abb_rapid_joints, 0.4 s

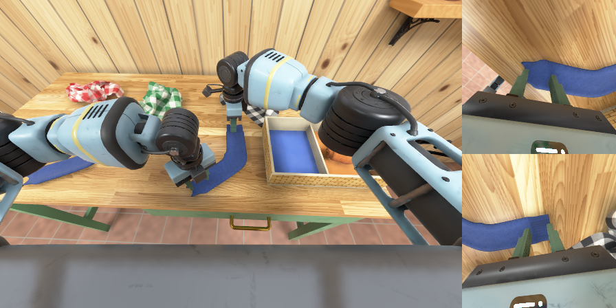R joints 116 -1 -91 48 87 -86 136, 629 -7 830, 0 0 -100, 100 5 0, 32. L joints 110 32 -88 122 -100 91 126, 400 97 826, 0 0 -100, 60 -80 0, 42. Torso joints 357. Base. Head 0 55. Camera 203 0 1247, 57 0 -82, 0 -100 0
T_ROB_R: MoveAbsJ [115.9,-0.7,-91.0,48.1,86.8,-86.1,136.1], vmax, fine, tool0;
T_ROB_R: g_MoveTo 32.2;
T_ROB_L: MoveAbsJ [109.8,32.2,-88.5,121.6,-100.2,91.1,126.0], vmax, fine, tool0;
T_ROB_L: g_MoveTo 41.8;
Set_torso [357.4];
Set_base [0.0,0.0,0.0];
Set_head [0.1,55.0];

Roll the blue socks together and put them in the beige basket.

T_ROB_R: MoveAbsJ [115.0,-0.2,-91.2,48.7,86.3,-85.5,136.3], vmax, fine, tool0;
T_ROB_L: MoveAbsJ [109.0,32.4,-89.0,121.4,-101.3,90.6,125.8], vmax, fine, tool0;
Set_base [0.0,-0.2,0.0];
